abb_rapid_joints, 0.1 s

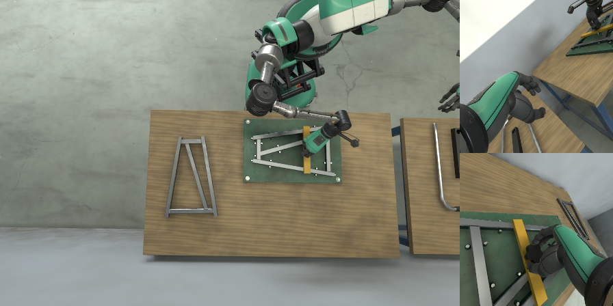R joints 132 42 -115 109 80 -104 129, 527 -225 84, -2 -1 -100, 35 -94 1, 43, tips 13 17 125, 24 75 126, 6 75 126, -10 43 56, -22 42 51. L joints 116 80 -92 86 139 -57 -56, 584 357 171, 27 -33 -91, -58 70 -42, 36, tips 15 -21 124, 23 -72 126, 6 -73 126, -10 -41 66, -21 -40 59. Torso joints 149. Base. Camera 527 -625 1200, -11 5 -99, 40 92 0
T_ROB_R: MoveAbsJ [132.4,42.2,-115.0,108.9,79.7,-103.8,128.9], vmax, fine, tool0;
T_ROB_R: g_MoveTo 42.8;
T_ROB_R: Set_thumb [13.3,17.1,124.7];
T_ROB_R: Set_index [24.3,74.7,125.7];
T_ROB_R: Set_middle [5.6,75.1,126.0];
T_ROB_R: Set_ring [-10.0,43.2,55.8];
T_ROB_R: Set_little [-21.9,41.9,50.9];
T_ROB_L: MoveAbsJ [116.4,80.5,-92.5,85.9,139.2,-57.3,-56.2], vmax, fine, tool0;
T_ROB_L: g_MoveTo 36.4;
T_ROB_L: Set_thumb [14.6,-20.9,124.3];
T_ROB_L: Set_index [23.4,-72.1,125.6];
T_ROB_L: Set_middle [5.9,-72.5,125.6];
T_ROB_L: Set_ring [-9.6,-40.7,66.2];
T_ROB_L: Set_little [-21.4,-39.5,59.0];
Set_torso [149.5];
Set_base [0.0,0.0,0.0];

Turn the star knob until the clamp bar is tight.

T_ROB_R: MoveAbsJ [134.4,48.7,-116.1,116.1,72.8,-95.5,113.6], vmax, fine, tool0;
T_ROB_R: g_MoveTo 45.8;
T_ROB_R: Set_thumb [13.3,16.9,124.8];
T_ROB_R: Set_index [24.4,77.1,125.7];
T_ROB_R: Set_middle [5.6,78.1,126.0];
T_ROB_R: Set_ring [-10.2,43.4,55.6];
T_ROB_R: Set_little [-21.4,41.7,51.3];
T_ROB_L: MoveAbsJ [116.3,80.4,-92.6,85.9,139.1,-57.2,-56.1], vmax, fine, tool0;
T_ROB_L: g_MoveTo 36.3;
T_ROB_L: Set_thumb [14.7,-20.7,124.3];
T_ROB_L: Set_index [23.4,-72.0,125.6];
T_ROB_L: Set_middle [5.8,-72.6,125.5];
T_ROB_L: Set_ring [-9.6,-40.8,66.4];
T_ROB_L: Set_little [-21.2,-39.5,58.4];
